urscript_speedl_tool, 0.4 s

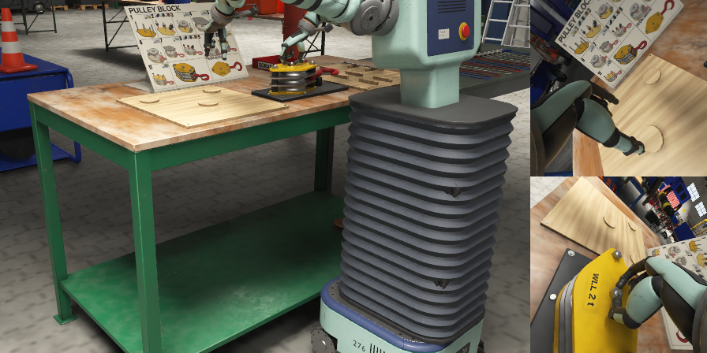R 89 305 1826, 0 100 0, -96 0 -27, 5, tips 10 27 91, 16 53 93, 5 38 52. L -141 245 1644, 0 100 0, 66 -1 -75, 48, tips 13 2 105, 12 -81 106, 5 -37 62. Base. Camera 1248, 0 35 94, 100 -1 0

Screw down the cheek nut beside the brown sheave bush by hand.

speedl(in_tool([0.000, 0.000, 0.001, 0.00, 0.00, -0.02]), a=5) # right
rq_move(234) # right
set_thumb([-0.028, -0.073, 0.058]) # right
set_index([-0.018, 0.073, 0.063]) # right
set_middle([0.000, 0.000, 0.000]) # right
speedl(in_tool([0.000, 0.000, 0.000, 0.00, 0.00, 0.00]), a=5) # left
rq_move(103) # left
set_thumb([0.000, 0.000, 0.000]) # left
set_index([0.000, 0.000, 0.000]) # left
set_middle([0.000, 0.000, 0.000]) # left
set_base([0.000, 0.000, 0.000])
